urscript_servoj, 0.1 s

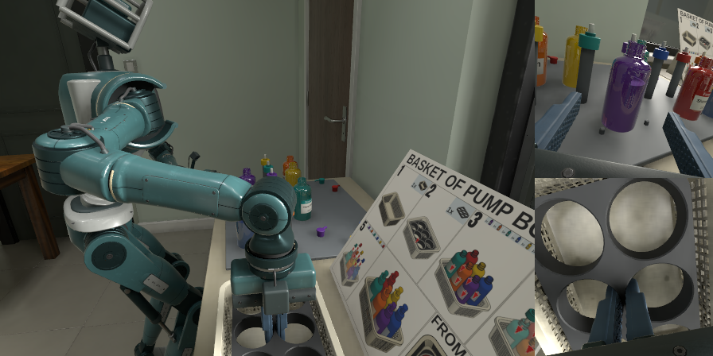R joints 99 125 -105 78 -93 82 -108, 78 -723 873, 0 0 -100, 87 -49 0, 6. L joints 36 22 -99 115 -60 -39 -87, 296 -148 887, 51 -86 0, -86 -51 0, 84. Torso joints 380. Base. Camera -114 -1010 1241, 52 78 -34, 82 -57 -4
servoj([1.7214, 2.1860, -1.8249, 1.3552, -1.6292, 1.4273, -1.8781]) # right
rq_move(240) # right
servoj([0.6289, 0.3899, -1.7206, 2.0089, -1.0529, -0.6796, -1.5114]) # left
rq_move(60) # left
set_torso([0.380])
set_base([0.000, 0.000, 0.0000])

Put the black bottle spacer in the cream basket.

servoj([1.7293, 2.1826, -1.8559, 1.3477, -1.6271, 1.4016, -1.8799]) # right
rq_move(255) # right
